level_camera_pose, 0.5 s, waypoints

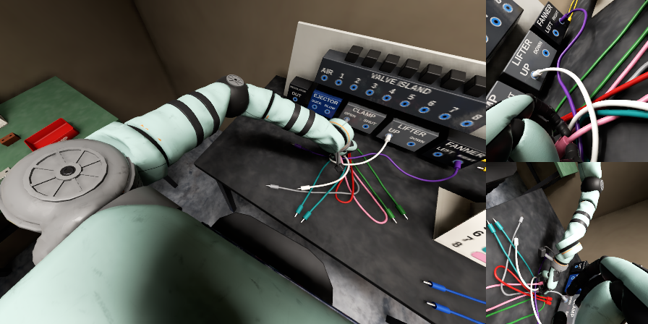R 397 249 77, 24 94 25, -72 0 70, 13, tips 14 22 90, 14 58 91, 5 36 62. L 326 521 313, 3 99 12, -95 7 -31, 2, tips 15 -28 90, 16 -49 92, 5 -37 53. Base. Head 30 56. Camera 541, -4 87 49, 100 5 0
R599562269524594525428500570013t500500500i500500500m500500500 L582630328503599512405507469002t500500500i500500500m500500500 B500500500 E500500

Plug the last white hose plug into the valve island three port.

L582631328503599512405507469000t501491496i501509495
